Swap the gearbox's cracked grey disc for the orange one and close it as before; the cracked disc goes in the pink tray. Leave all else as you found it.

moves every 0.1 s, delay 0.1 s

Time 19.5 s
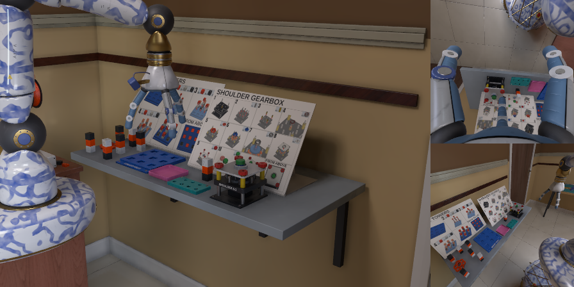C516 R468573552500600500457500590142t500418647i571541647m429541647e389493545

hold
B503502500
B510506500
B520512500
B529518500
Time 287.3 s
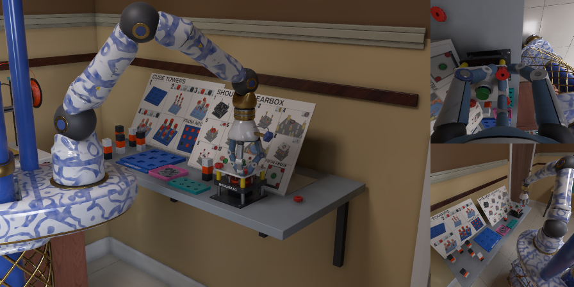C516 R521615589500600500401500487021t500482646i516509646m483510646e456511562

R500499500500553499500t500509496i489494495m512493494
R500499500500555500500t500510495i487493493m513492493
R500499500500555500500t500512494i486492492m515491492
R500499500500555500500i485492492
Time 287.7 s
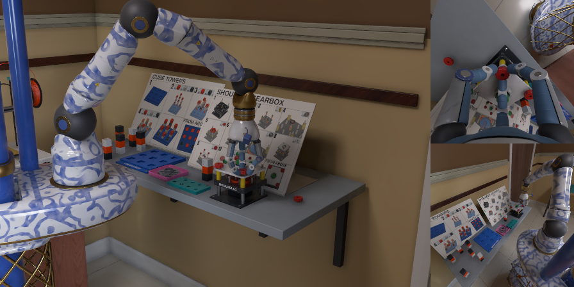C516 R521615589500600500422500563021t500482646i516509646m484510646e455509568

R500499500500554499500t500511495
R500499500500555499500
R500499500500555500500
R500499500501555500500
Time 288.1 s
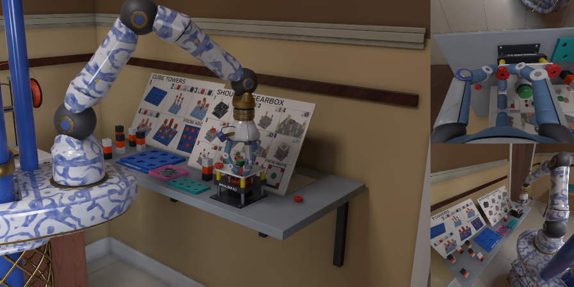C516 R521615589500600500492500600021t500482646i516509646m484510646e454508574

R500499500500555500500
R500499500500555500500
R501499500500554500500
R500499500500555499500
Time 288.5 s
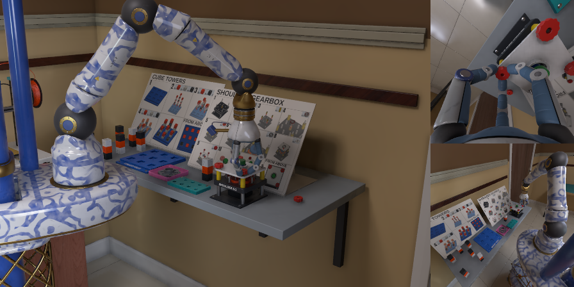C516 R521615589500600500567500574021t500482646i516509646m484510645e454507579

R500499500500556499500
R500499500500555500500
R500499500500555500500
R500499499500555500500
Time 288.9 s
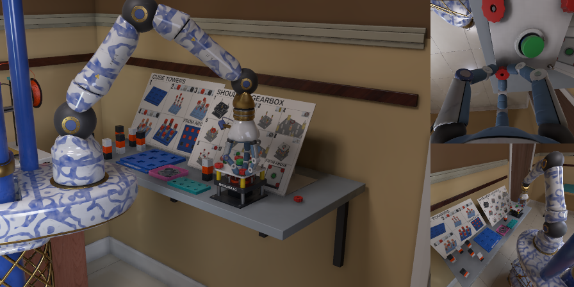C516 R521615589500600500600500501021t500482646i516509646m484510645e453507584

R500499500500555500500i485493493m513491493
R500499500500554500500
R500499499500555499500
R500499499500555499500
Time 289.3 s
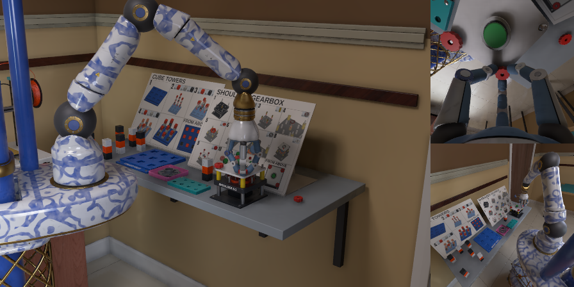C516 R521615589500600500569500428021t500482646i516509646m484509646e453507589

R500499499500555500500
R500499499500555500500
R500499499500555500500
R500499500500555500500
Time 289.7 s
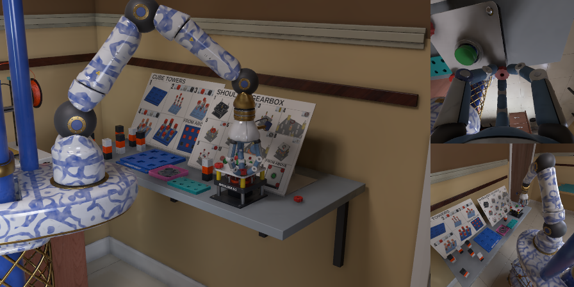C516 R521615589500600500495500400021t500481646i516509646m484509646e453508595

R500499500500555500500
R500499500500555500500
R500499500500554500500e499502510
R500499500500555500500
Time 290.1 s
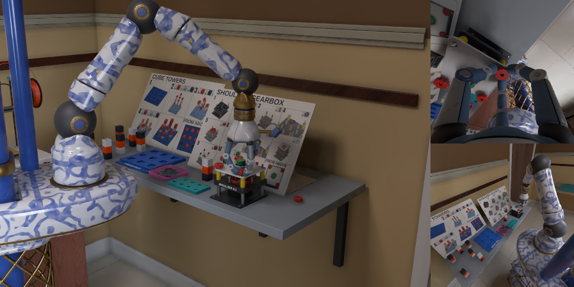C516 R521615589500600500424500435021t500482646i516509646m483509646e453509600

R500499500500555500500
R500499500499551500500t500509496i489495495m511494495
R500499500499537500500t500503499i496498499m504498499
R500499500500517500500t500499500i501500500m499500500e500504510
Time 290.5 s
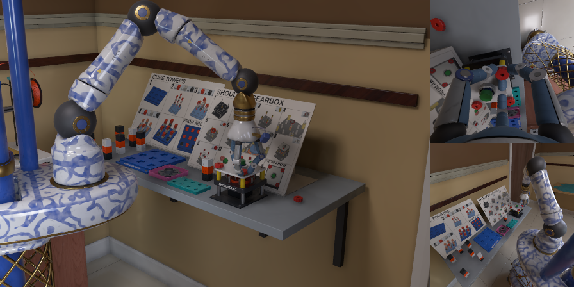C516 R521615589500600500400500501021t500482646i516509646m483510646e453511605

R500499500500486500500t500498500i501500500m499500500
R500500500500458500500i501501499m498500499
R500500500500446500500t500498499i502501499m498501499
R500500500500444500500t500494500i505503500m495503500
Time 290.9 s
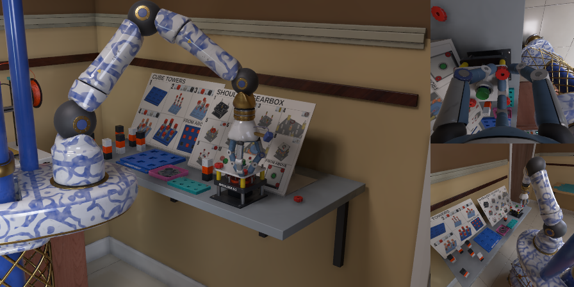C516 R521615589500600500410500456026t500479646i518511646m481510646e453510603

R499499500500444500500i506503500m495504500
R500499499500445500500i504502501m497503501
R500500499500445500500
R500500500500445500500t500499500
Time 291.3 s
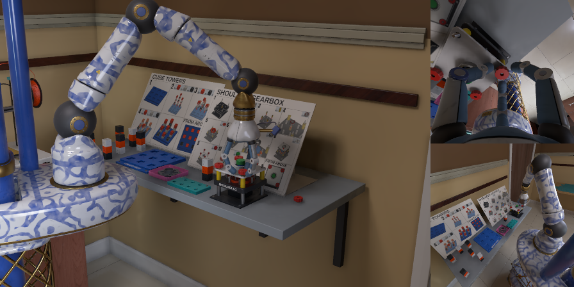C516 R521615589500600500471500404037t500474646i523513647m477514646e453508597

R500500500500444500500
R500500500500444500500
R500500500500444500500
R500499500500445500500
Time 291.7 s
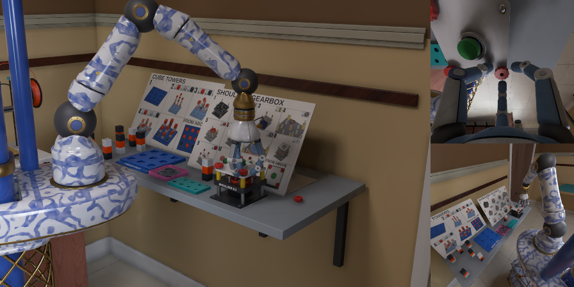C516 R521615589500600500551500414037t500473646i523513647m477514647e453507591

R500499500500444500500
R500500500500444500500
R499500500500444501500
R500500500500444501500
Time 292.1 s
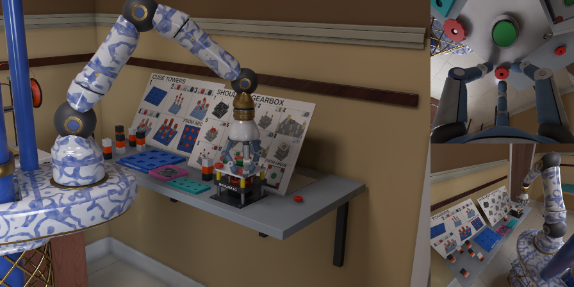C516 R521615589500600500598500480037t500473646i523513647m477514647e453507586

R500500500500445500500
R500500500500445500500
R500500500500445500500
R500500500500444500500
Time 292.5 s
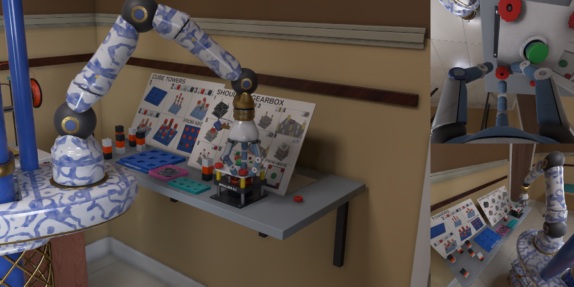C516 R521615589500600500581500558037t500473646i523513647m477514647e454507581

R500500500499444500500
R500500500499445500500
R500500500500444501500
R500500500500444501500
